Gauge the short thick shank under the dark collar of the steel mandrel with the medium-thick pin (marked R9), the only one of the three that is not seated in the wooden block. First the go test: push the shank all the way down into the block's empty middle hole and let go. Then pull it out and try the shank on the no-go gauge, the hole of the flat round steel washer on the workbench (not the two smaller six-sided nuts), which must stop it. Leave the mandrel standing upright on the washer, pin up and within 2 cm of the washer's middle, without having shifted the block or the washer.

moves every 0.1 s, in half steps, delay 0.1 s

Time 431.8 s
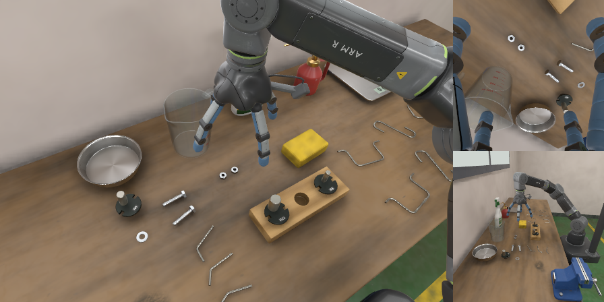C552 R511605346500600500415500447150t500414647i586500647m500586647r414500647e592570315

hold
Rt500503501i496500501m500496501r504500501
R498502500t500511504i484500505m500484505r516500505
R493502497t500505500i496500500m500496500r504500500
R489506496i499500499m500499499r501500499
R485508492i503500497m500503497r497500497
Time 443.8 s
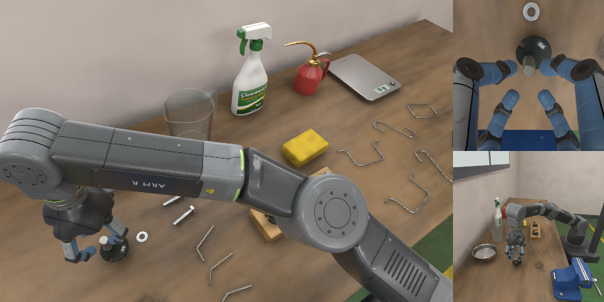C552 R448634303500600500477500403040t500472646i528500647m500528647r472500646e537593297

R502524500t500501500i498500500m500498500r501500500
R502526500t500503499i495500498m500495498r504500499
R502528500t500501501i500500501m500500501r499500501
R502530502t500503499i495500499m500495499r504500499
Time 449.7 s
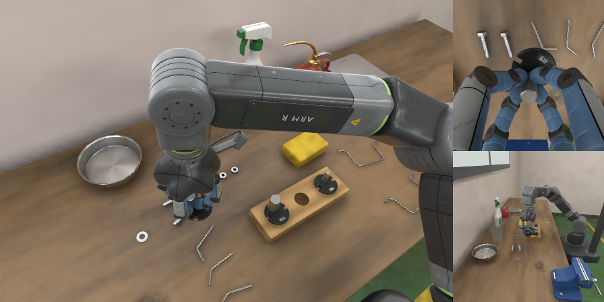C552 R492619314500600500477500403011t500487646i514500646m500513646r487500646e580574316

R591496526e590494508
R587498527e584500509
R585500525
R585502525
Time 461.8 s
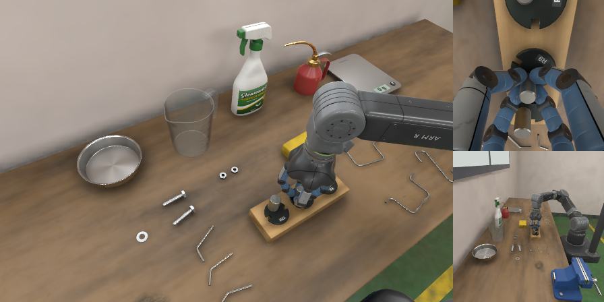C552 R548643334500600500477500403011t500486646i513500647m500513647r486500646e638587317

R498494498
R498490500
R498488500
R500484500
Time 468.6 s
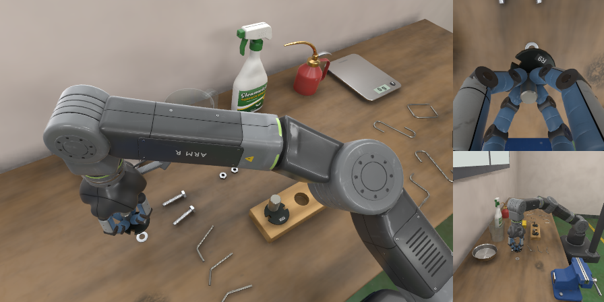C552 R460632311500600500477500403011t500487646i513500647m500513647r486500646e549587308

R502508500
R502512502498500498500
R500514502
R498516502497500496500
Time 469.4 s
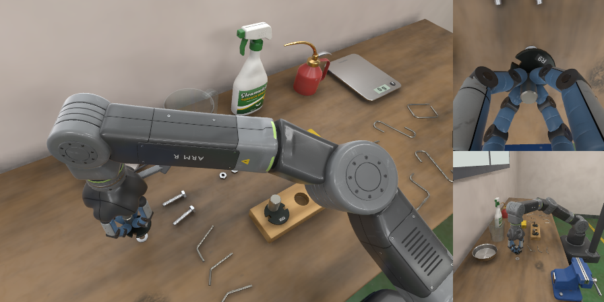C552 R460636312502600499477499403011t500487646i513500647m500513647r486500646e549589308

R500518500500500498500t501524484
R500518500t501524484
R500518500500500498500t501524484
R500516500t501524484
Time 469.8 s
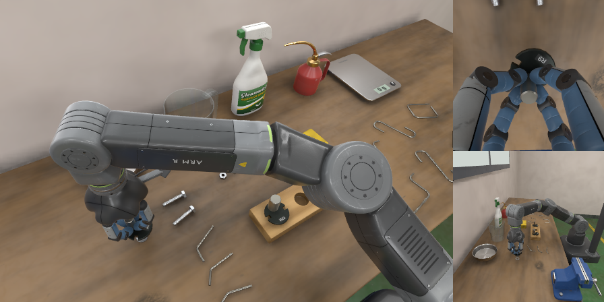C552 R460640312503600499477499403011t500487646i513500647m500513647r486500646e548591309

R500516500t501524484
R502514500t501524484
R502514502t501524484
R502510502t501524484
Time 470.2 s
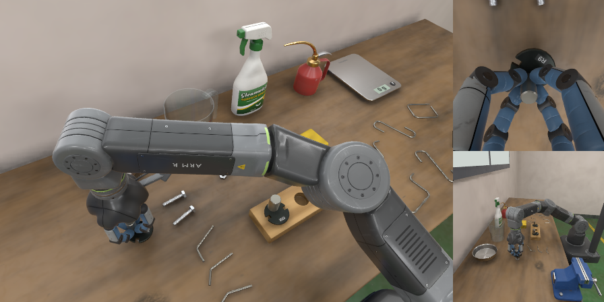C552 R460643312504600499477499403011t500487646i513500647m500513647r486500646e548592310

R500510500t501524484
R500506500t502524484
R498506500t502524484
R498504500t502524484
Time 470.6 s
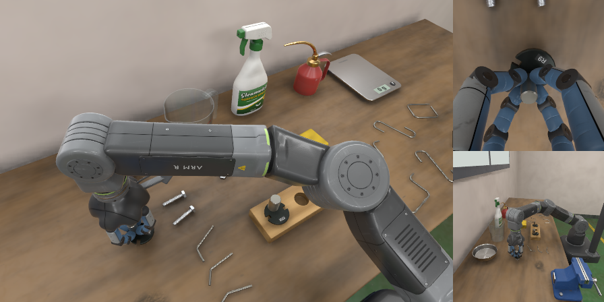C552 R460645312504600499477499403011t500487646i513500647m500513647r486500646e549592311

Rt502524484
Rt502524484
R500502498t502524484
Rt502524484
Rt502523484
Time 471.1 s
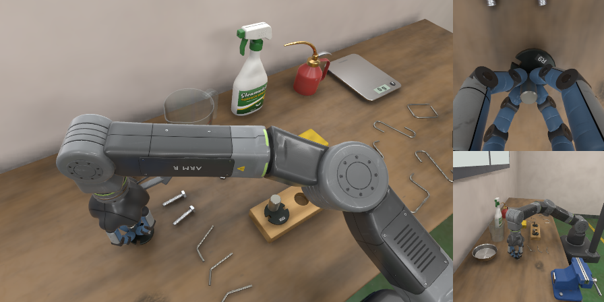C552 R460645312504600499477499403011t500487646i513500647m500513647r486500646e548593311

Rt502523484
Rt502523485r533500476
R500502500t502523485
Rt502523485
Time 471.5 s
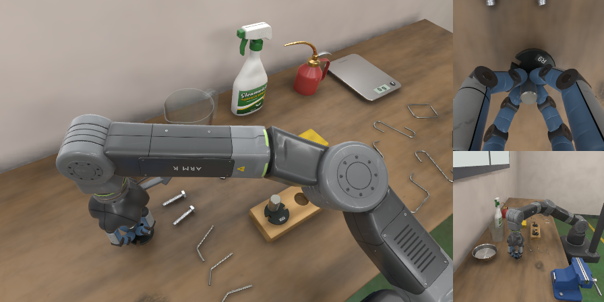C552 R460645312504600499477500403011t500487646i513500646m500513647r486500646e548593311

Rt502523485i463502469
R500504500t501518489i470502479m500472482r526500483
Rt500506497i489501494m500490495r510500495
Rt500499500i501500500m500501500r499500500
R500502500t500499500i501500500m500501500r499500500
Rt500499500i501500500m500502500r499500500
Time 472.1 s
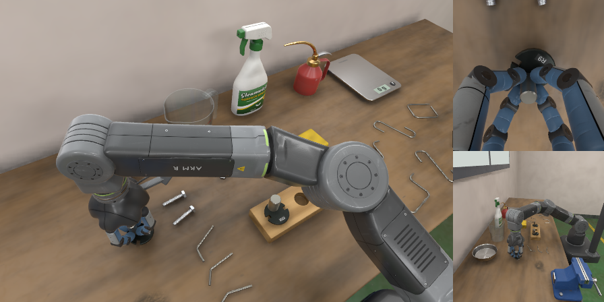C552 R460645312504600499477499403014t500485646i515500647m500515647r484500646e548593311

Rt500499500i501500500r499500500
Rt500499499i501500499
Rt500499499m500501500r499500499
Rt500498499i501500499m500502500r498500499
Rt500495500i506500500m500508500r495500500
R500498500m500507500
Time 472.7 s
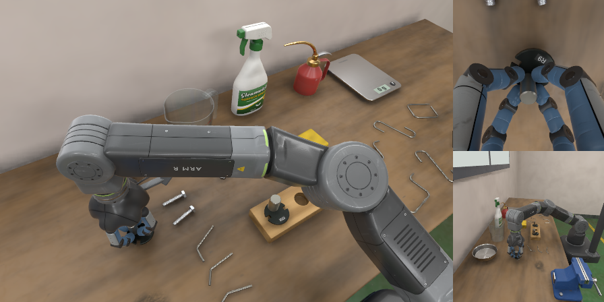C552 R460646312504600499477499403018t500482646i516500646m500516647r483500646e548593311

Rt500497501m500505500
Rt500497501i504500501m500503500r496500501
Rt500495501i506500501m500505500r495500501
Ri505500500m500504500r495500500
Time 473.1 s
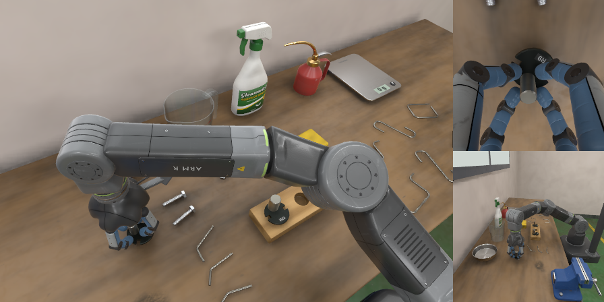C552 R460645312504600499477499403030t500477646i522500647m500523647r477500646e548593311

hold
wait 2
Rt500498500i502500500m500502500r498500500
Rt500495500i505500500m500505500r495500500
hold
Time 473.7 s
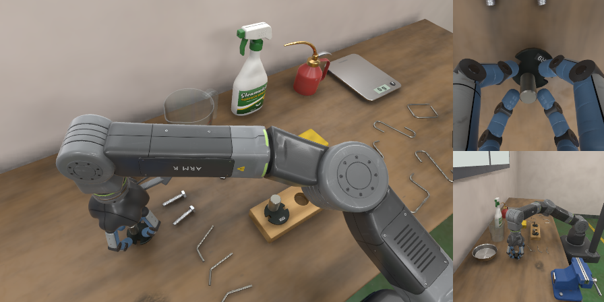C552 R460645312504600499477499403038t500473647i527500647m500527647r473500646e548593311

hold
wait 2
Rt500498500i502500500m500503500r498500500
Rt500495500i505500500m500505500r495500500
hold
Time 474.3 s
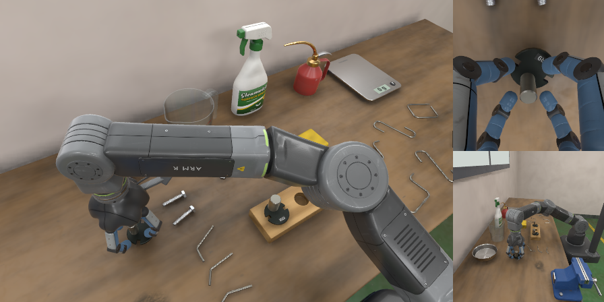C552 R460645312504600499477499403051t500467647i533500647m500533647r467500646e548593311

Ri503500500r497500500
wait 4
R500498500t500497500i503500500m500503500r497500500
R500496500t500498500m500502500
R500490500t500495500i506500500m500505500r494500500
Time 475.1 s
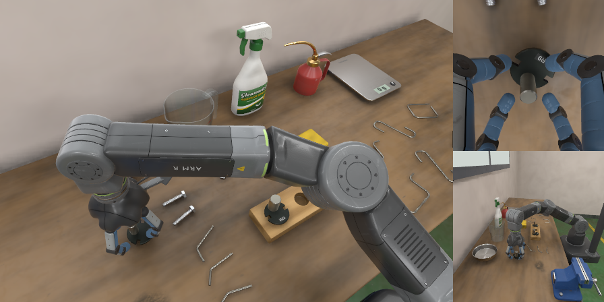C552 R460645312504600499477499403059t500462647i537500647m500537647r463500646e548593311

R500486500t500498500i502500500m500502500r498500500
R500480500t500494500i506500500m500506500r494500500
R500478500t500498500i502500500m500502500r498500500
R500472500t500493500i507500500m500507500r493500500
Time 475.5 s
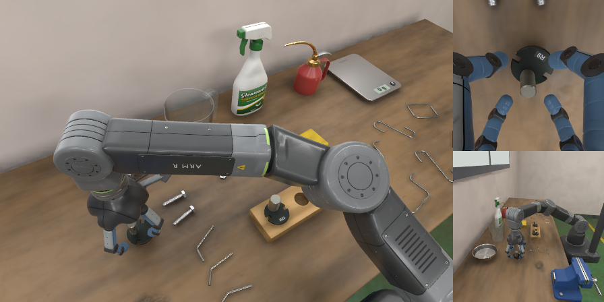C552 R460643312504600499477499403068t500458647i542500647m500542647r458500647e548592310

R500468500t500499500i502500500m500502500r498500500
R500462500t500494500i507500500m500507500r493500500
R500458500t500499500i502500500m500502500r498500500
R502456502t500493500i507500500m500508500r493500500
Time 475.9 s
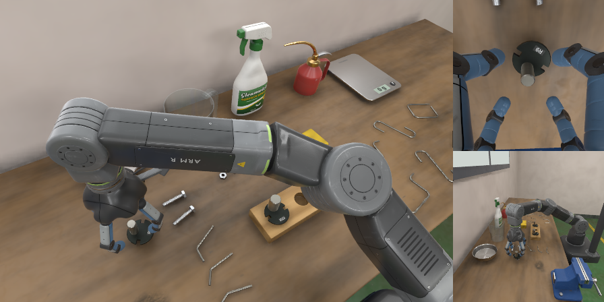C552 R460637312504600499477499403078t500453647i547500647m500546647r453500647e548590308

R504454501t500498500i502500500m500502500r498500500
R507450503t500493500i507500500m500507500r493500500
R509446503t500498500i502500500m500502500r498500500
R513446506t500493500i507500500m500507500r493500500
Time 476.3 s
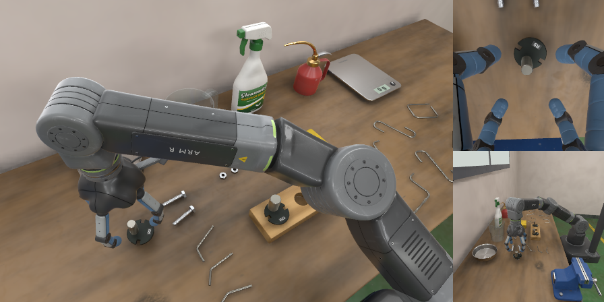C552 R461629312504600499477499403088t500448647i552500647m500552647r448500647e547588306

R520448509t500498500i503500500m500503500r497500500
R526452512t500493500i508500500m500508500r492500500
R533454517t500498500i503500500m500503500r497500500
R540462520t500493500i507500500m500507500r493500500
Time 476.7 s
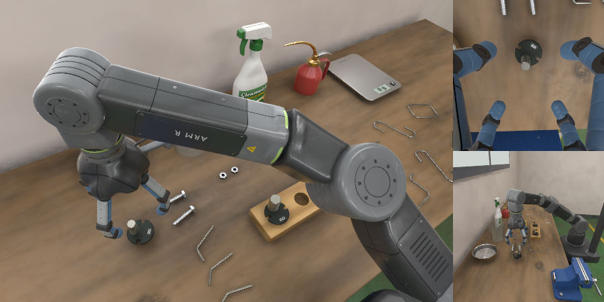C552 R464620314504600499477499403099t500442647i557500647m500557647r443500647e548585304

R544470523t500497500i503500500m500503500r497500500
R546480523t500492500i508500500m500508500r492500500
R548486525t500498500i503500500m500503500r497500500
R546488523t500493500i507500500m500507500r493500500
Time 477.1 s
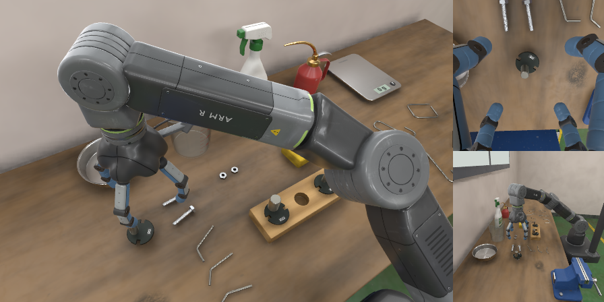C552 R471615318504600499477500403111t500436647i563500647m500563647r437500647e554581307

R544492523t500499499i502500499m500502499r498500499
R542492522t500493499i507500499m500507499r493500499e542492522
R540496522t500499500i502500500m500502500r498500500
R538498520t500494500i507500500m500507500r493500500
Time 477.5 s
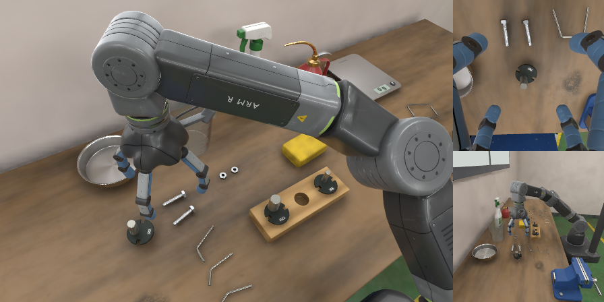C552 R480613322504600499477500403123t500431646i569500646m500569647r431500646e564578312

R535498517t500500501i501500500m500501500r500500501
R530498513t500495500i505500500m500505500r495500500
R526498512t500499500i501500500m500501500r499500500
R520500511t500493500i507500500m500507500r493500500
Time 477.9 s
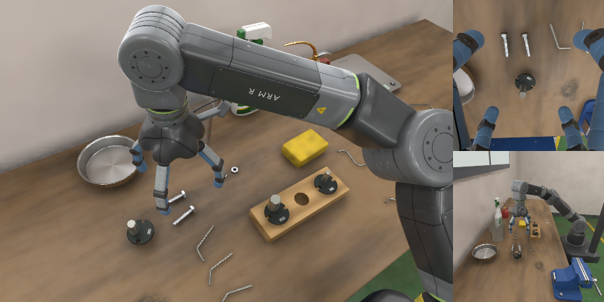C552 R485613325504600499477499403130t500427647i573500647m500573647r427500647e570577314

R516500510t500498500i502500500m500502500r498500500
R511500508t500493500i506500500m500506500r493500500
Rt500491500i510500500m500510500r490500500
R505498503t500491500
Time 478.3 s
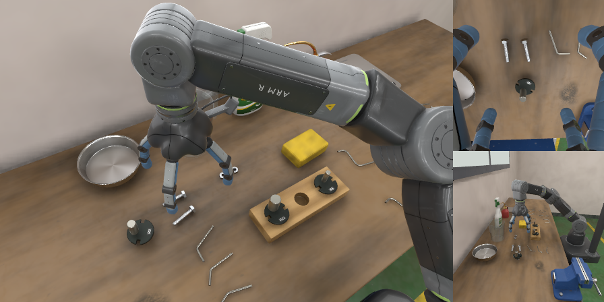C552 R488613326504600499477499403145t500419647i580500647m500580647r419500647e572576314

hold
hold
hold
hold
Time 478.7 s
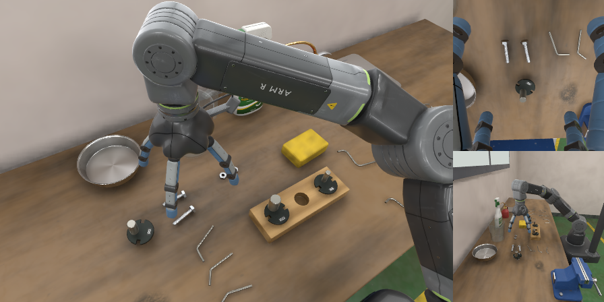C552 R488613326504600499477499403150t500414647i586500647m500587647r414500647e572576315

hold
hold
hold
hold
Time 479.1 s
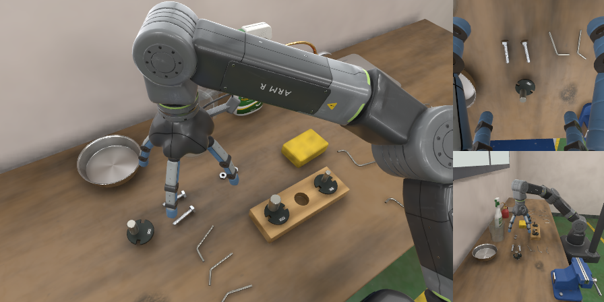C552 R488613326504600499477499403150t500414647i586500647m500587647r414500647e572576315

hold
hold
hold
hold
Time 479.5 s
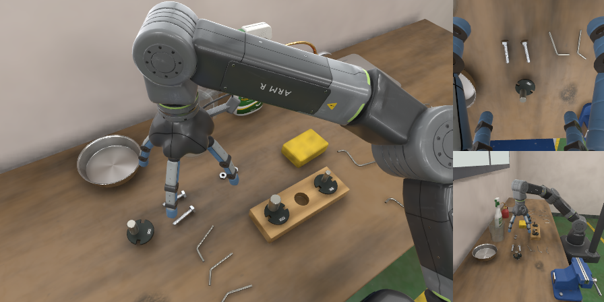C552 R488613326504600499477499403150t500414647i586500647m500587647r414500647e572576315

done
